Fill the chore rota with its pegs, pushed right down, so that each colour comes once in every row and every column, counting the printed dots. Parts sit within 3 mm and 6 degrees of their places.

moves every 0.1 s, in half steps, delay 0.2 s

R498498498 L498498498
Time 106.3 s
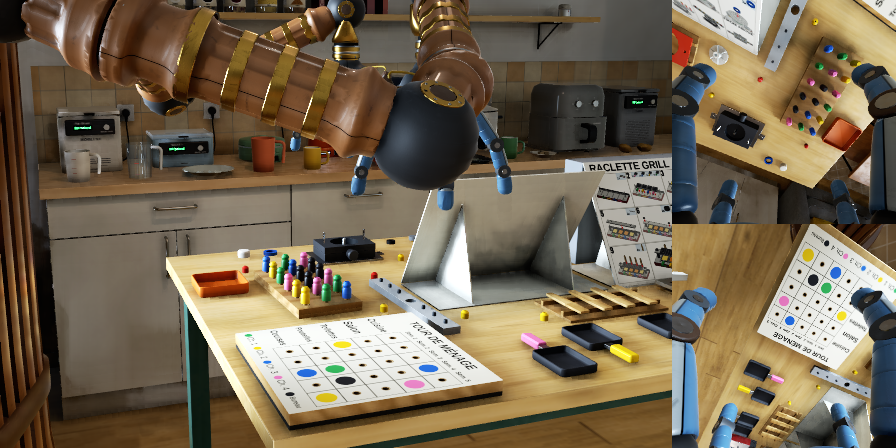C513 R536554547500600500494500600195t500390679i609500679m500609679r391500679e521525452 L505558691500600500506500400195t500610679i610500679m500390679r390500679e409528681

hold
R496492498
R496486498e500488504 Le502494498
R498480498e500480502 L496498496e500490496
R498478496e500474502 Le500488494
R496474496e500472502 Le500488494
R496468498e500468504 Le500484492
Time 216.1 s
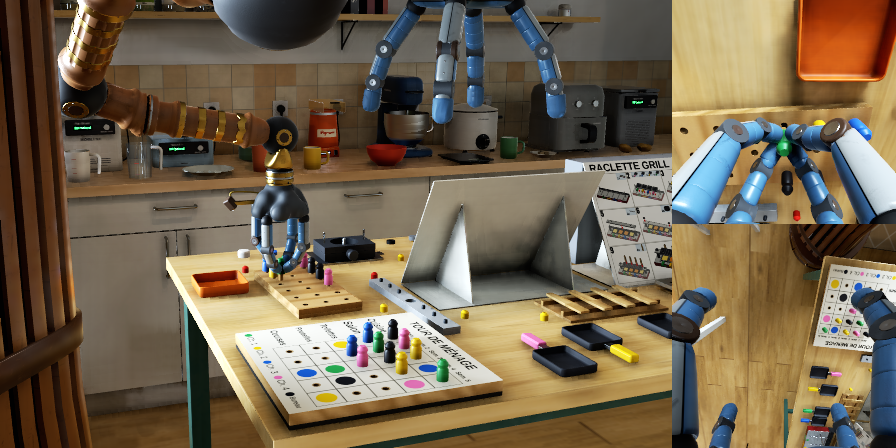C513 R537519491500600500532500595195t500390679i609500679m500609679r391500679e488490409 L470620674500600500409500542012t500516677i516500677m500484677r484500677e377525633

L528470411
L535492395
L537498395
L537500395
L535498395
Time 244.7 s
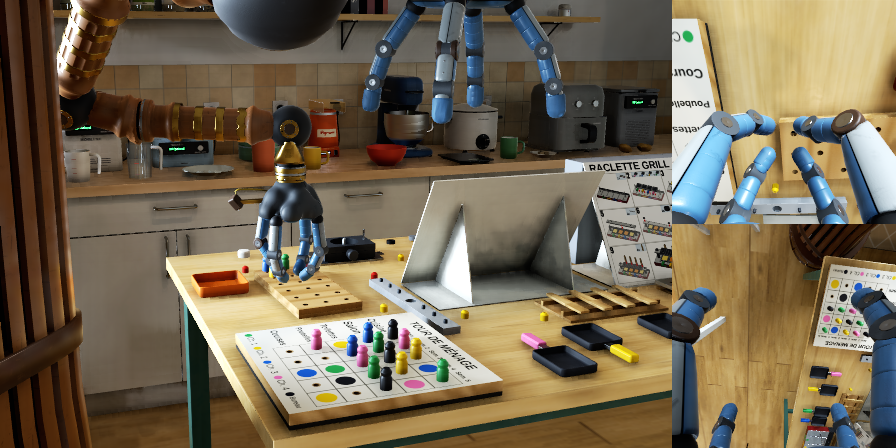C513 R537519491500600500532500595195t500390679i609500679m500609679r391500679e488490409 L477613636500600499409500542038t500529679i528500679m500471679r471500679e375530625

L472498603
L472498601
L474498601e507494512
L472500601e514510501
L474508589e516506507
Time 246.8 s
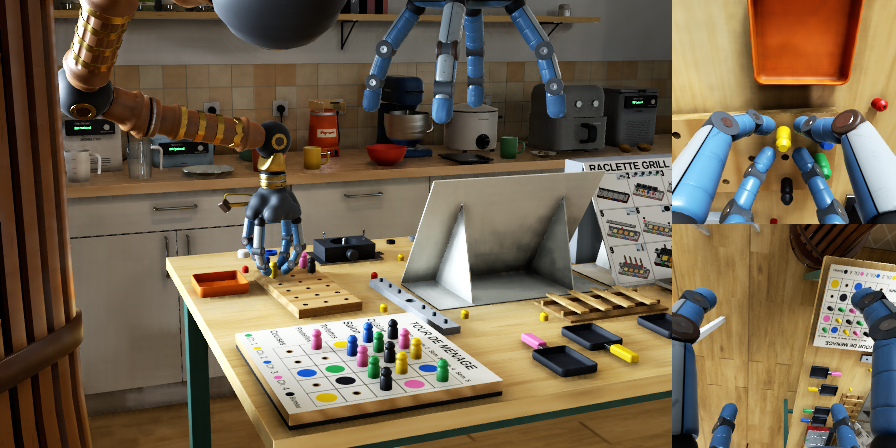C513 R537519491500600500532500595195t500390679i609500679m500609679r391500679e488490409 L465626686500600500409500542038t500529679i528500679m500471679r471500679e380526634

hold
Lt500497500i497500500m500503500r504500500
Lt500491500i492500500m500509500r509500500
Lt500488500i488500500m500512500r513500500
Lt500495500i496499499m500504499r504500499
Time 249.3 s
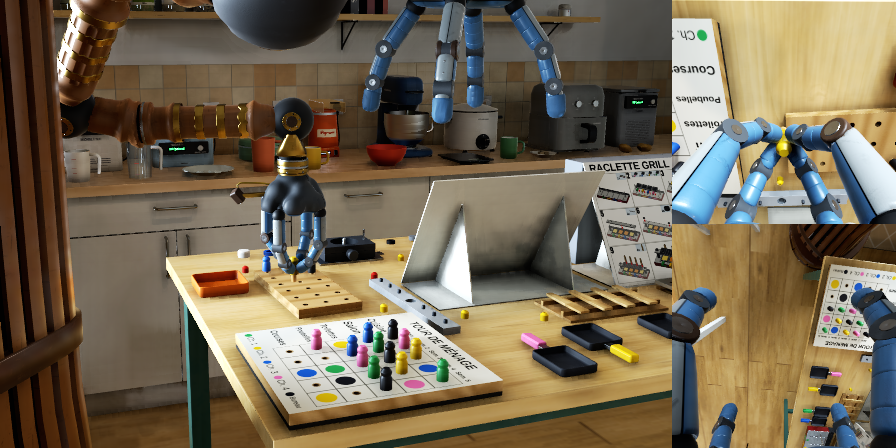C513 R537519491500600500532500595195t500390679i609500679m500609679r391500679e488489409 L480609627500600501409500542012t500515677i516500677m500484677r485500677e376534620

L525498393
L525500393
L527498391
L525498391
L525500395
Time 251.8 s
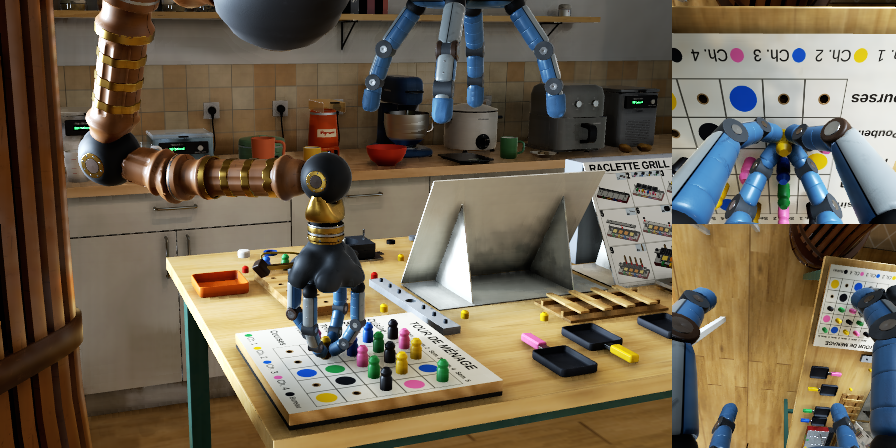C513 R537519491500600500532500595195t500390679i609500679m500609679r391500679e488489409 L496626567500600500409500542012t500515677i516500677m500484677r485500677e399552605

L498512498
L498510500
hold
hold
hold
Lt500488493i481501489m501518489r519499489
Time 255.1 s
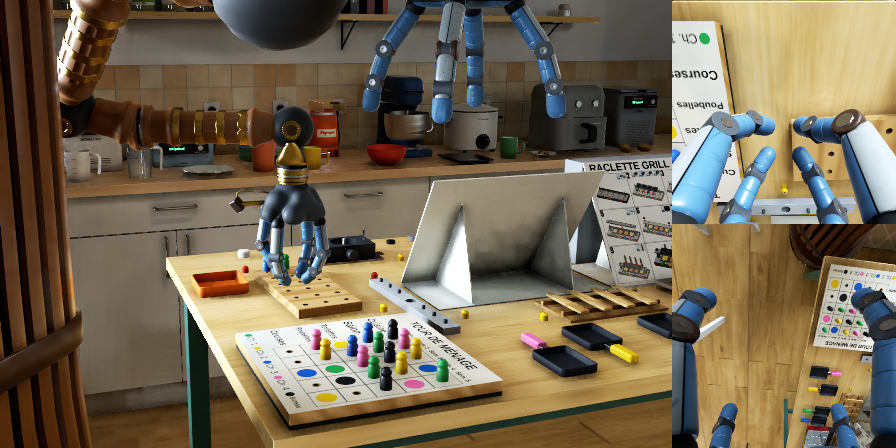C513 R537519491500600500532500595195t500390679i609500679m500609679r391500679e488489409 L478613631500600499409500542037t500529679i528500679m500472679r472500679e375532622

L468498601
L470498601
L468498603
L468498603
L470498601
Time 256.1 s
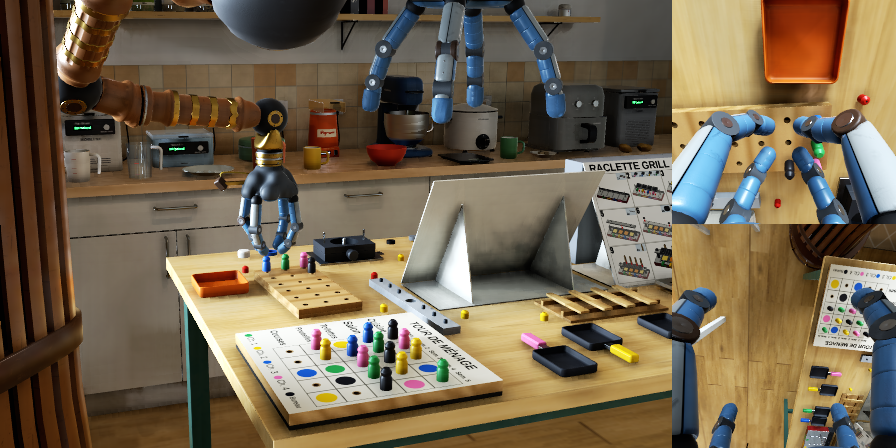C513 R537519491500600500532500595195t500390679i609500679m500609679r391500679e488490409 L463614687500600499409501542037t500529679i528500679m500472679r472500679e376523633

L491510522
L496504508
L496498500
hold
hold
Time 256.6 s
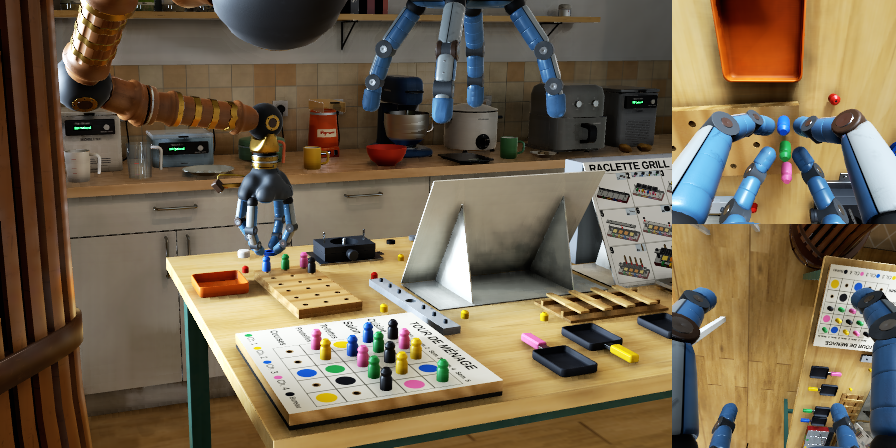C513 R537519491500600500532500595195t500390679i609500679m500609679r391500679e488490409 L460617698500600499409500542037t500529679i528500679m500472679r472500679e379522637

L498526498
L498550498
L498548498
L498530498
L498512498
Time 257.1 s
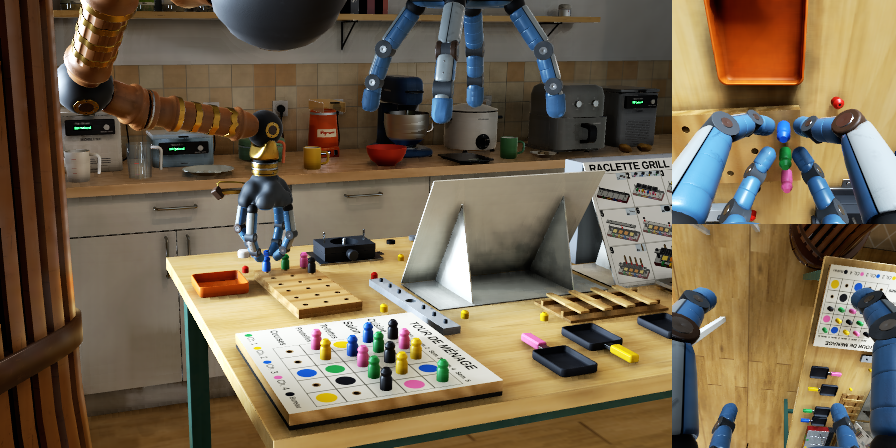C513 R537519491500600500532500595195t500390679i609500679m500609679r391500679e488490409 L460623698500600500409500542037t500529679i528500679m500472679r472500679e380524636

hold
L496496498
hold
Lt500498500i497500500m500503500r503500500
Lt500492500i491500500m500508500r509500500
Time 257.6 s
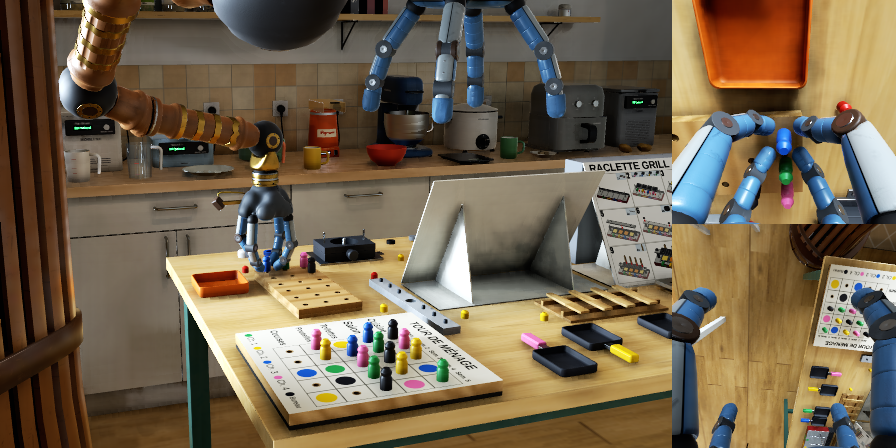C513 R537519491500600500532500595195t500390679i609500679m500609679r391500679e488490409 L460627698500600500409500542037t500529679i528500679m500472679r472500679e382526636

Lt500489500i487500500m500512500r512500500
Lt500489501i492500500m500511500r511500500
Lt500493497i489500494m500511494r511500494
Lt500486491i476500485m500523485r523500485
L496496498t500482487i471500481m500528481r528500481
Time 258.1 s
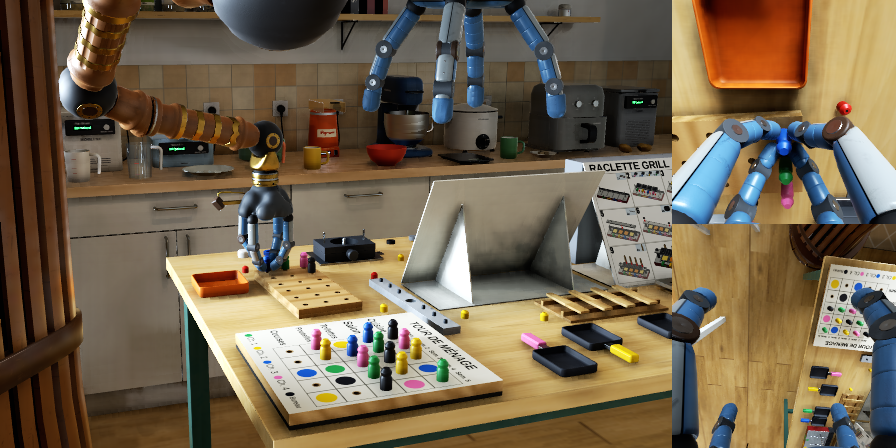C513 R537519491500600500532500595195t500390679i609500679m500609679r391500679e488490409 L460627698500600500409500542017t500518679i518500680m500482680r482500680e382526636

L498478500t500480487i470500480m500529481r530499480
L498454498t500477485i466500475m501533476r534499475
L501428488t500476484i464500474m501535475r536499474
L505418472m501535474r536499473
L515438441
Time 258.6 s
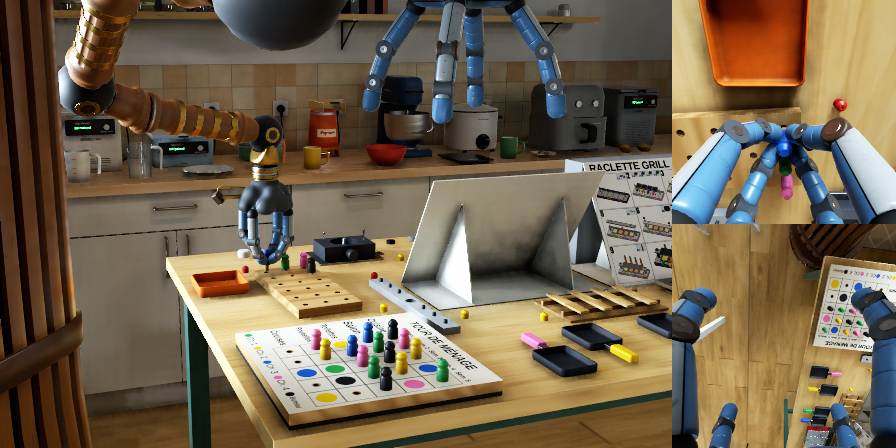C513 R537519491500600500532500595195t500390679i609500679m500609679r391500679e488490409 L460624698500600500409500542012t500516677i516500678m499484677r484500678e380524636

L524470409i465501474m501534475r535499474
L531490391
L531498389
L531500391
L531500393
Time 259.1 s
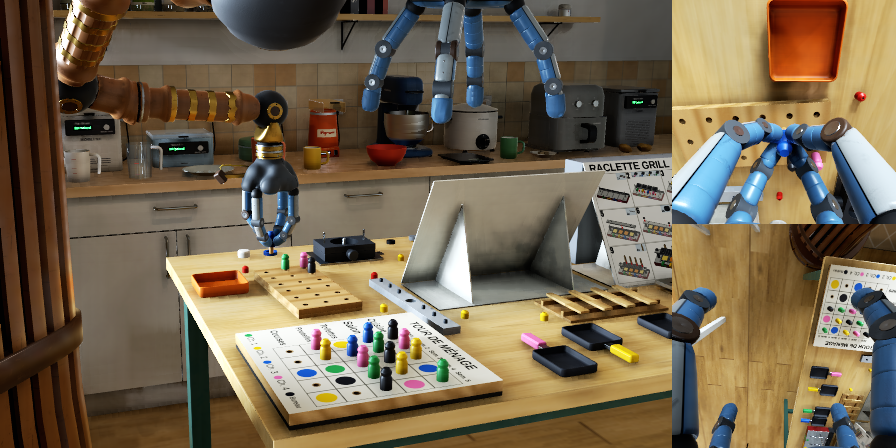C513 R537519491500600500532500595195t500390679i609500679m500609679r391500679e488490409 L465609680500600501409500542012t500516677i515500678m499484677r484500678e373524631

L529500393e507530468
L529500393
L529498391
L529498393
L529500393
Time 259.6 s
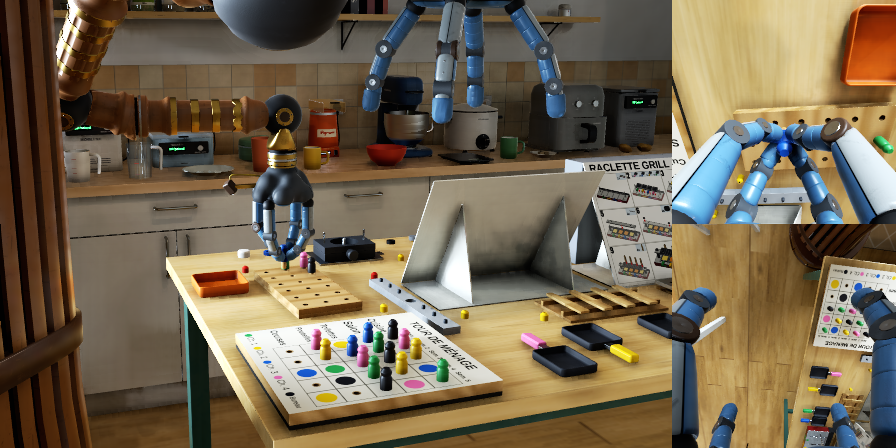C513 R537519491500600500532500595195t500390679i609500679m500609679r391500679e488490409 L474609651500600501409500542012t500516677i515500678m499484677r484500678e373531622

L529500393
L529498393
L527498395
L529498393
L529498393
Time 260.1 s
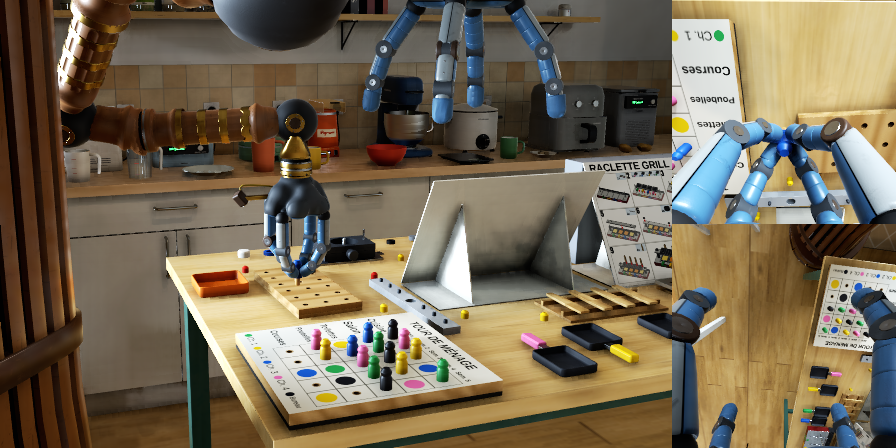C513 R537519491500600500532500595195t500390679i609500679m500609679r391500679e488490409 L482609622500600501409500542012t500516677i515500678m499484677r484500678e378538616

L529498393
L529498393
L529500393
L529500393
L527498393
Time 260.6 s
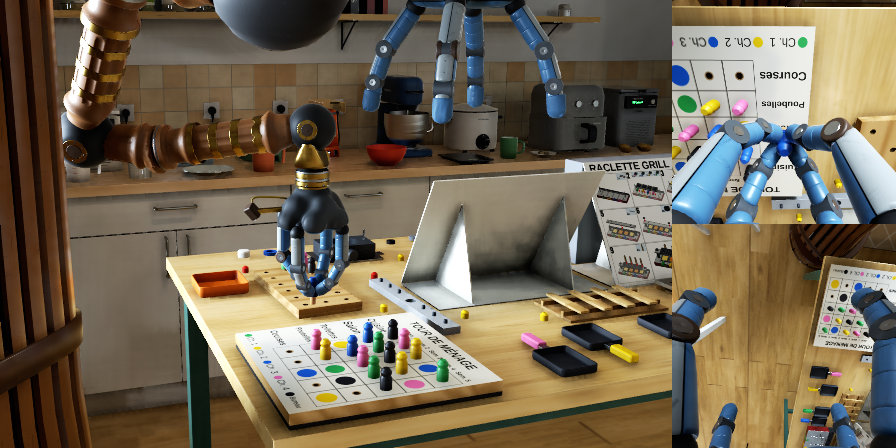C513 R537519491500600500532500595195t500390679i609500679m500609679r391500679e488490409 L491609593500600500409500542012t500516677i515500678m499484677r484500677e388546610

L527498393e562532467
L529498393i465502474m502534475r535498474e564530463
L529498393e564532455
L529498393
L527500395
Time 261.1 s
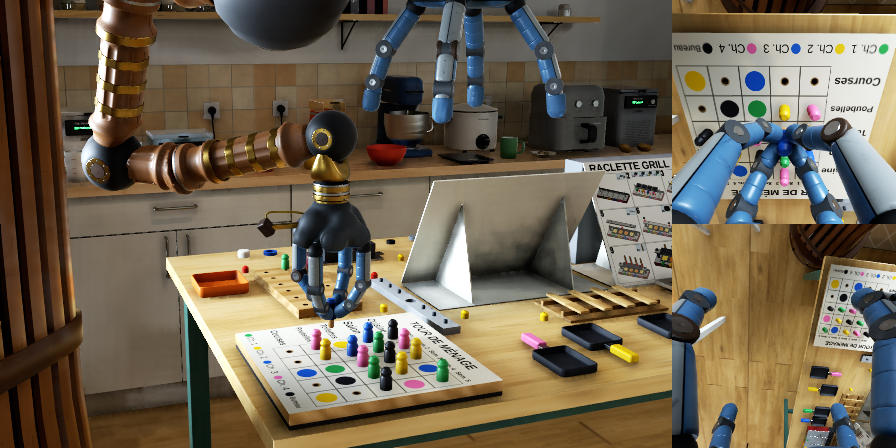C513 R537519491500600500532500595195t500390679i609500679m500609679r391500679e488489409 L499609564500600500409500542012t500516677i516500678m500484677r484500677e403555601

L526502403
L522506417
L514510443
L508510464
L501504484
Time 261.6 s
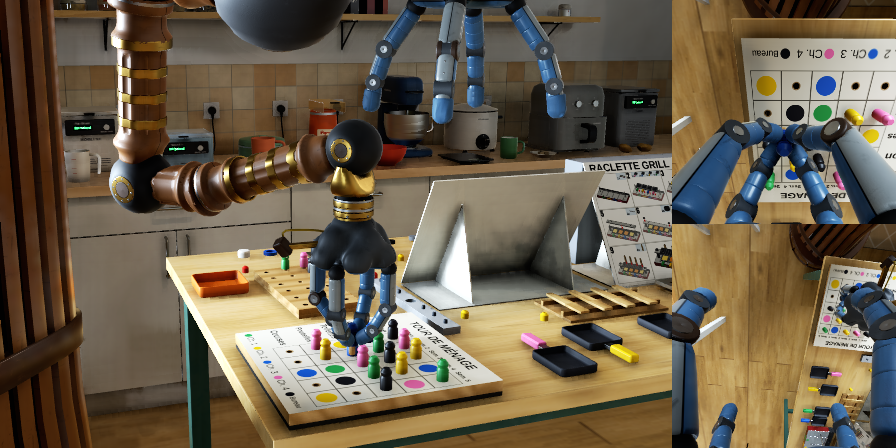C513 R537519491500600500532500595195t500390679i609500679m500609679r391500679e489489409 L507610537500600500409499542012t500516677i516500678m500484677r484500677e418561587

hold
hold
hold
L498522500
L496542498
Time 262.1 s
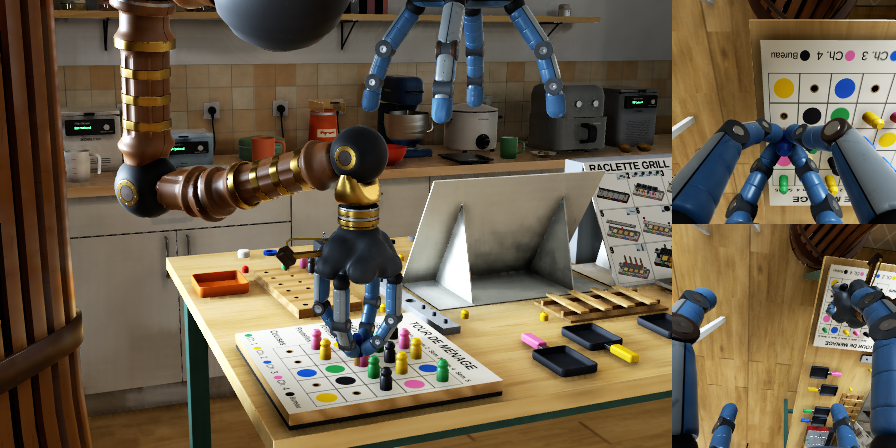C513 R537519491500600500532500595195t500390679i609500679m500609679r391500679e488490409 L508612533500600500409500542012t500516677i516500678m500484677r484500677e420562585

L496546498
L496538500t500476483m502533476
L498528502
L498518500
L498516500
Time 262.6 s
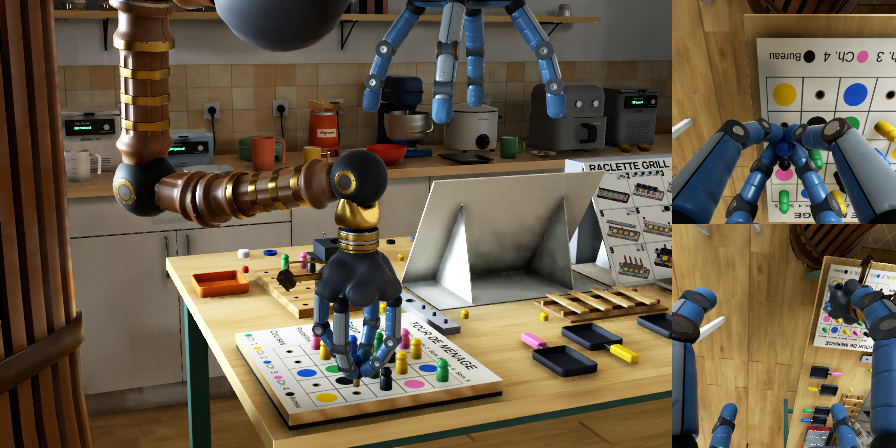C513 R537519491500600500532500595195t500390679i609500679m500609679r391500679e488490409 L508621532499600500409499542012t500516677i516500678m500484677r484500677e419562586

L498516500i464502473m502535475r536499473
L498510500
hold
hold
hold
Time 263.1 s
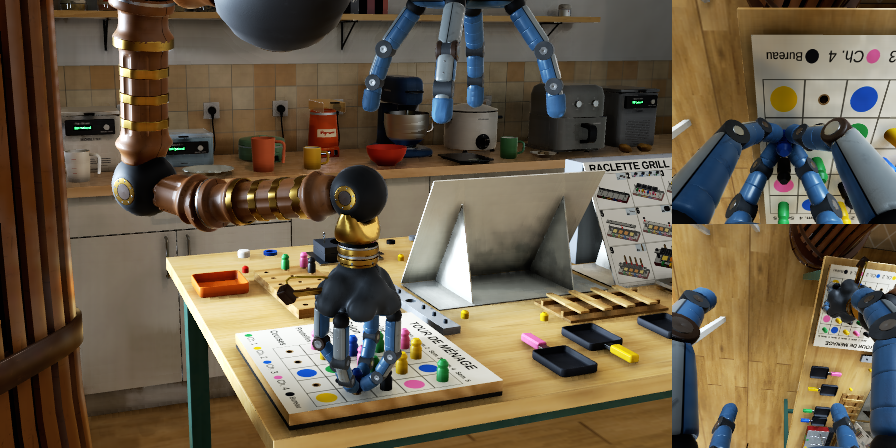C513 R537519491500600500532500595195t500390679i609500679m500609679r391500679e488490409 L508626533500600500409500542012t500516677i516500678m500484677r484500677e419562586

L496506498
L496512498
L498510500
hold
hold
hold
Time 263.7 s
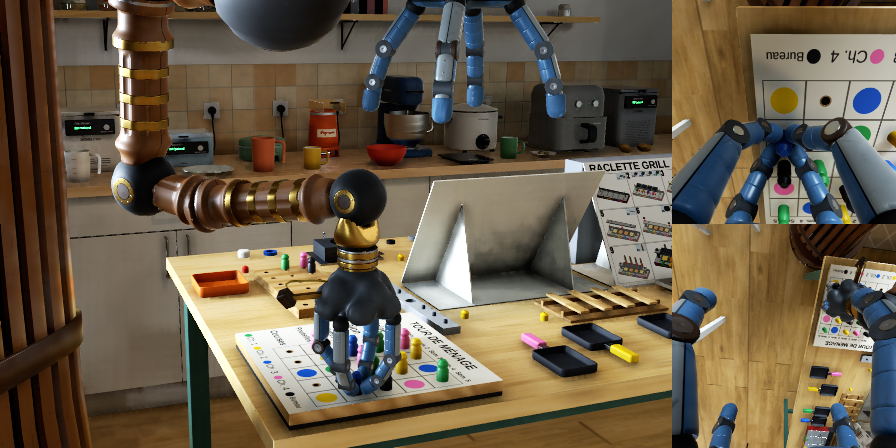C513 R537519491500600500532500595195t500390679i609500679m500609679r391500679e488489409 L508627532500600500409500542012t500516677i516500678m500484677r484500677e418562586

Lt500487492i480501488m501519489r520499488
Lt500499500i499500500m500501500r501500500
Lt500501500i501500500m500499500r499500500
Lt500501500i501500500m500499500r499500500
Lt500502499i501500499m500499499r499500499
Lt500502499i502500499m500498499r498500499
Lt500509500i510500500m500490500r490500500
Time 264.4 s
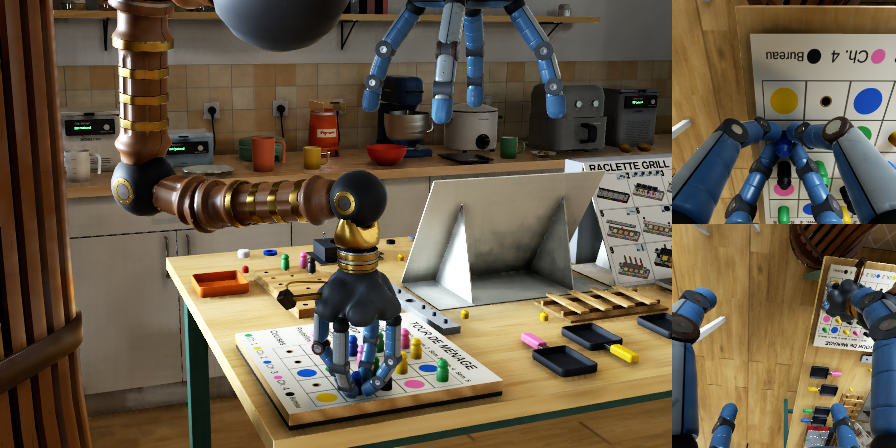C513 R537519491500600500532500595195t500390679i609500679m500609679r391500679e488490409 L508628532500600500409500542016t500518678i518500678m500482678r482500678e418562586

Lt500509501i513500501m500488501r488500501
Lt500509502i513500502r488500502
Lt500506502i510499502m500493502r491500502
L498486500t500503502i504499502m500497502r496500502
L498464500t500498500i496500499m500503499r503500499
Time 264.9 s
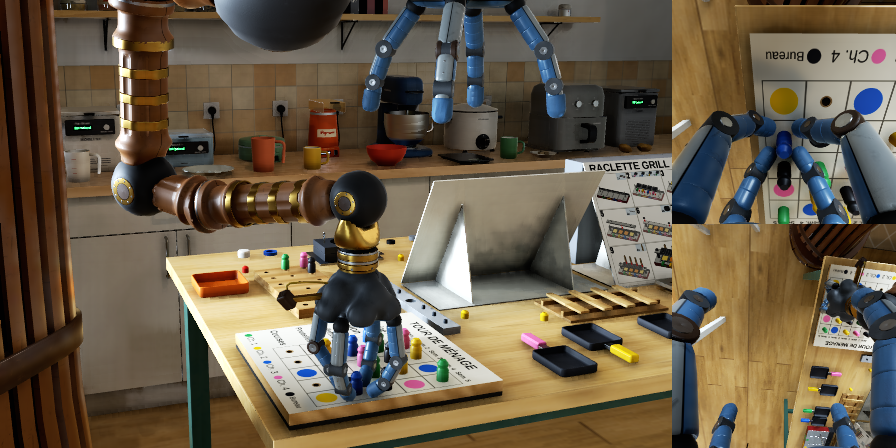C513 R537519491500600500532500595195t500390679i609500679m500609679r391500679e488490409 L508628533500600500409500542035t500527678i528500678m500472678r472500678e418562586

L495444514t500491496i486500495m500512495r512500495
L488434540t500487494i480500491m500519491r519500491
L481444567t500503502i502500502m500497502r498500502e479490531
L476470591t500508504r491500505e466484545
L476490603e456482546
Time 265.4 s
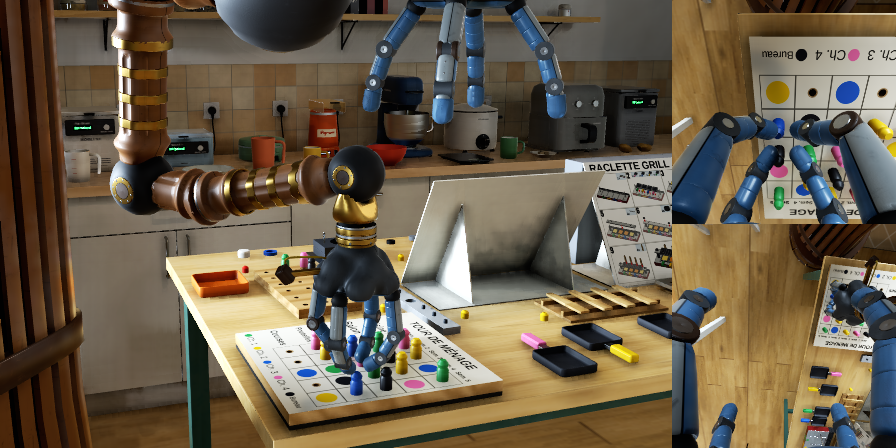C513 R537519491500600500532500595195t500390679i609500679m500609679r391500679e489490409 L507617536500600500409500542021t500521675i520500674m500481674r480500674e417561588

L475498609e452480544
L475498607
L473498605
L473500605
L473500605
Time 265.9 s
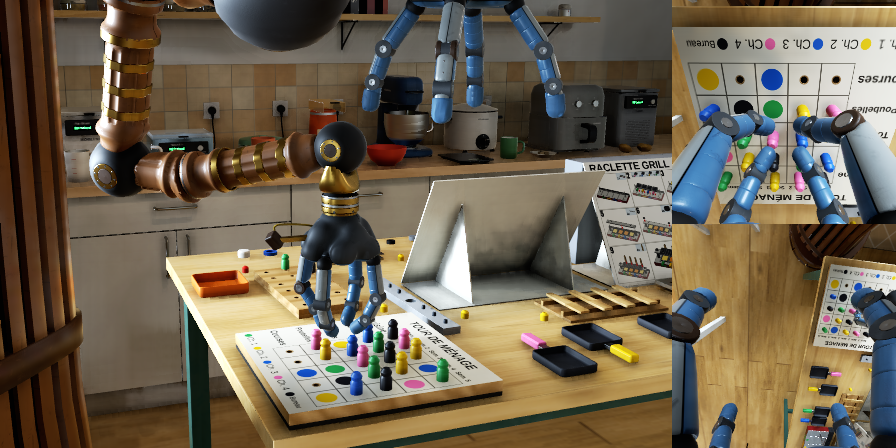C513 R537519491500600500532500595195t500390679i609500679m500609679r391500679e488490409 L501613564500600500409500542037t500529679i528500679m500472679r472500679e404555600

L473498605
L473498605e465474530
L473500605
L475500605
L473498605
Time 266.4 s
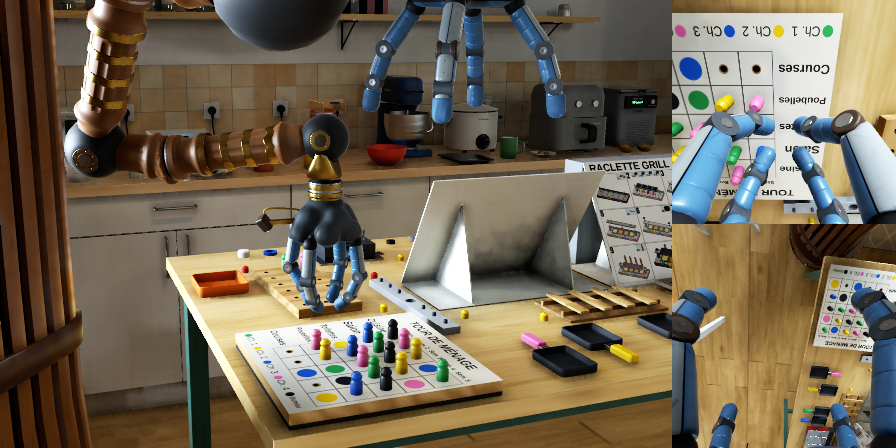C513 R537519491500600500532500595195t500390679i609500679m500609679r391500679e488490409 L495613593500600499409500542038t500529679i528500679m500472679r472500679e392548609

L473498605
L473498605
L475498605
L473498605
L473498605e491478530
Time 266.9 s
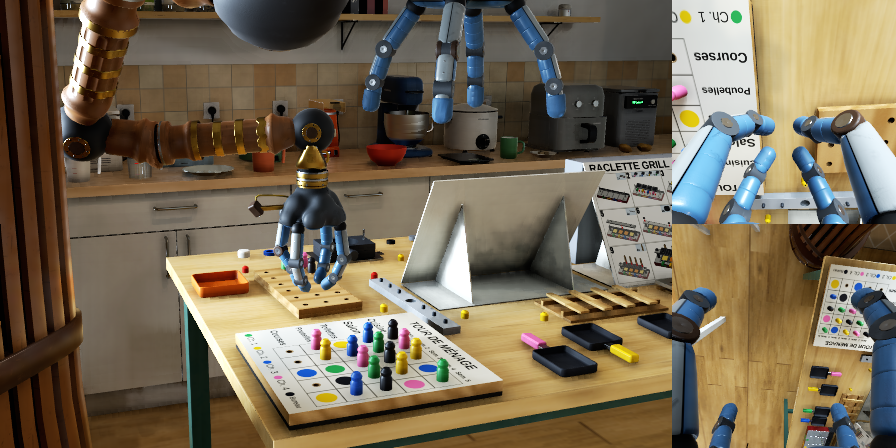C513 R537519491500600500532500595195t500390679i609500679m500609679r391500679e488490409 L488613622500600499409500542038t500529679i528500679m500472679r472500679e384542614

L474498603
L473498605
L473498605
L473498605
L474498603
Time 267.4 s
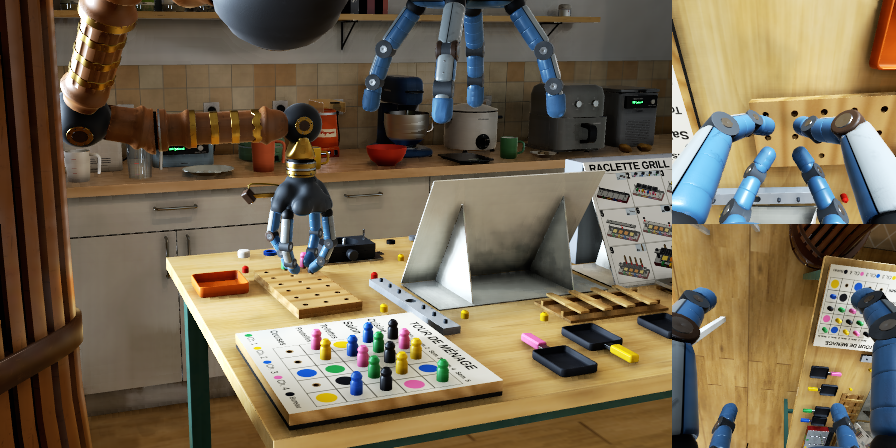C513 R537519491500600500532500595195t500390679i609500679m500609679r391500679e488490409 L482613651500600499409500542038t500529679i528500679m500472679r472500679e382537622

L476498603
L473498605
L473498605
L476504599
L478510587
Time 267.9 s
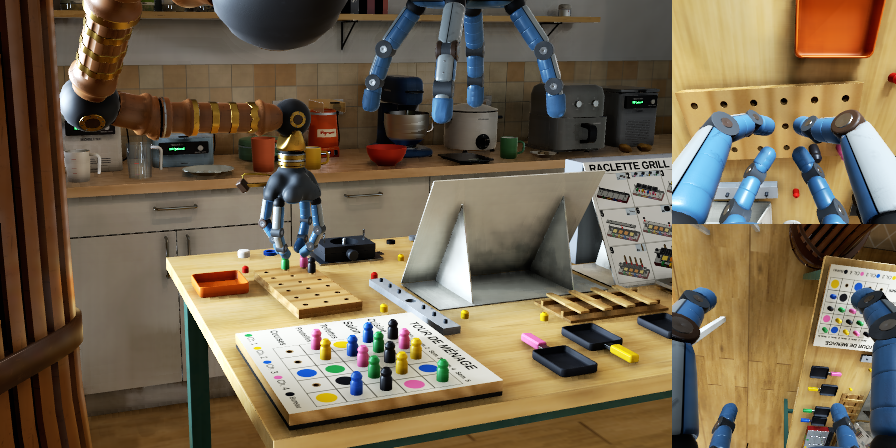C513 R537519491500600500532500595195t500390679i609500679m500609679r391500679e488490409 L475613680499600499409500542038t500529679i528500679m500472679r472500679e384530632

L481514565
L486514543
L491510520
L496504506
hold
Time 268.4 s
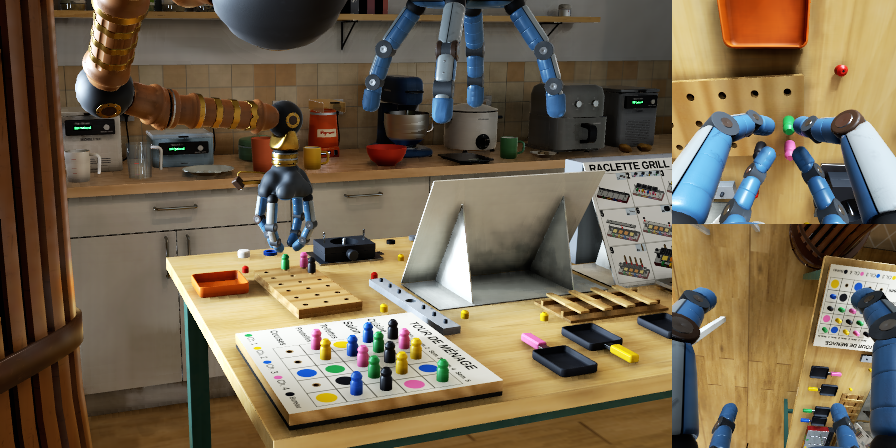C513 R537519491500600500532500595195t500390679i609500679m500609679r391500679e488490408 L471617701500600499409500542038t500529679i528500679m500472679r472500679e389525640

hold
hold
L498524498
L498548498
L500546498
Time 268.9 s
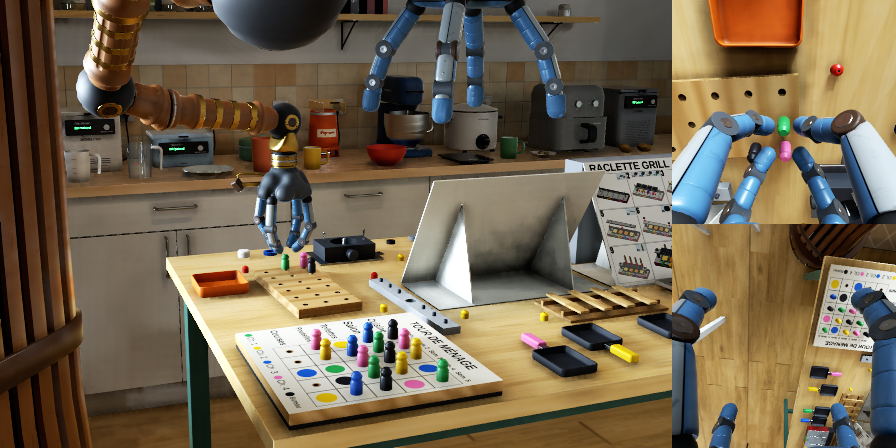C513 R537519491500600500532500595195t500390679i609500679m500609679r391500679e488490408 L470617702500600500409500542038t500529679i528500679m500472679r472500679e389526640

L498528500
L496512498
hold
hold
hold
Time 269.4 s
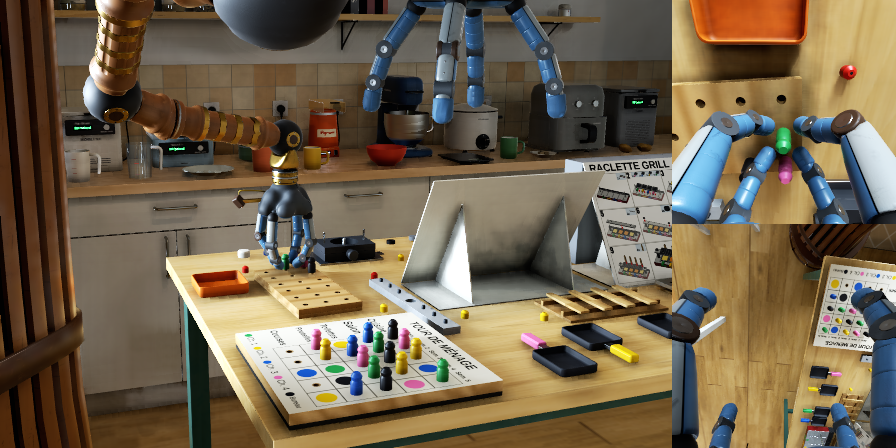C513 R537519491500600500532500595195t500390679i609500679m500609679r391500679e488490408 L471627702500600500409500542038t500529679i528500679m500472679r472500679e392528639

Lt500496500i497500500m500503500r503500500
Lt500491500i491500500m500509500r508500500
Lt500487500i487500500m500512500r512500500
Lt500496499i496500499m500504499r504500499
Lt500491495i487500493m500513493r513500493
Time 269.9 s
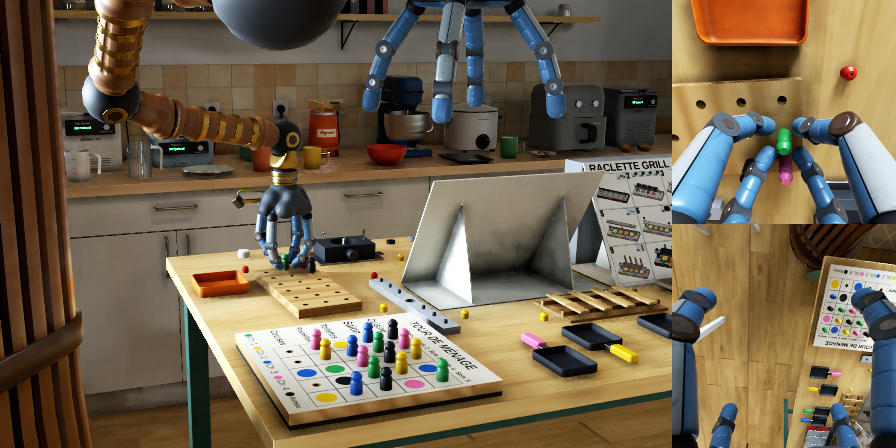C513 R537519491500600500532500595195t500390679i609500679m500609679r391500679e488490409 L471627702500600500409500542030t500525679i525500679m500475679r474500679e392528639

Lt500483491i476500486m500524486r524500486
Lt500476486i467500478m500533478r533500479
Lt500474483i464500473m500537474r536499474
L498494500i464501473
L498478500i465501474m501535474r535499474
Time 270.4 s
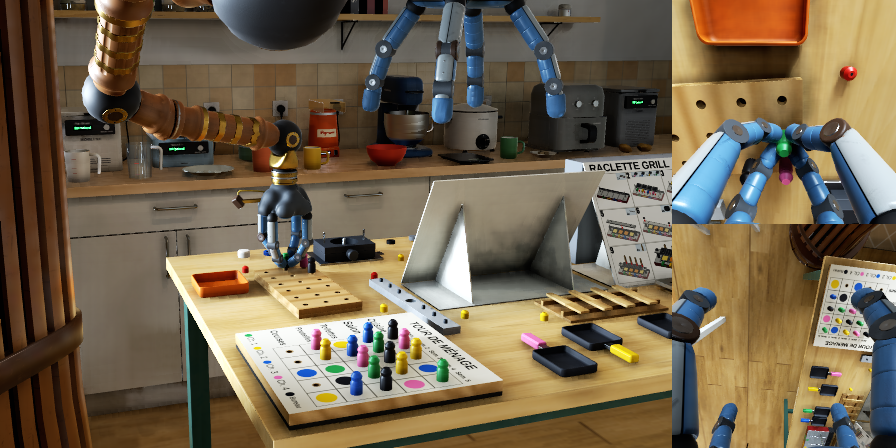C513 R537519491500600500532500595195t500390679i609500679m500609679r391500679e488490408 L471627702500600500409500542012t500515678i516499677m500484677r484500677e392528639

L498456498t500476484i466501476m501534476r534499476
L498430490t500477484i467501476r533499476
L499418476
L502438444t500477485i468501477m501533477r532499477e473500483
L504468412e474518463
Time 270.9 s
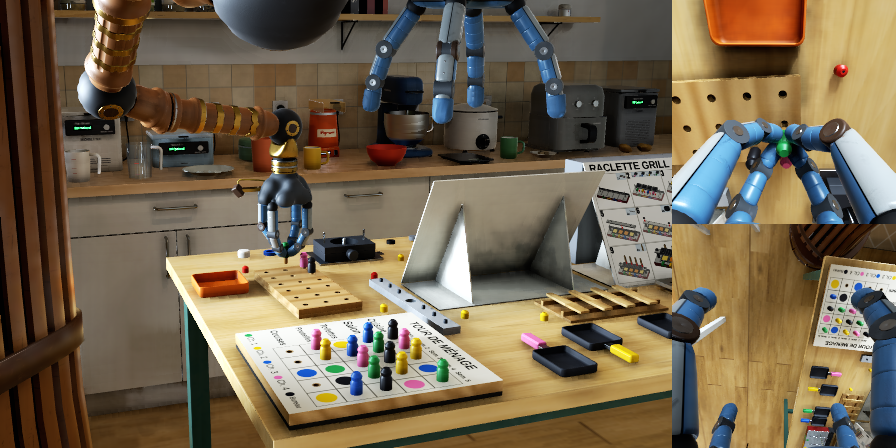C513 R537519491500600500532500595195t500390679i609500679m500609679r391500679e488490408 L471618702500600500409500542012t500515678i515500677m500484677r484500677e389526640

L507488394
L507496392
L507500392m501532477r532499478
L507500392t500478485
L507500392
